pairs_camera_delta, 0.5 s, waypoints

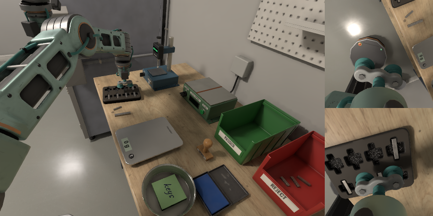R -186 -112 834, -6 77 63, 96 -13 24, 40. L -336 -168 513, -6 77 63, 95 24 -22, 40. Camera 501, 5 -77 -63

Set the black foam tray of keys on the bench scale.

R: position x=-3 y=+26 z=+21 | L: position x=+0 y=+0 z=+0
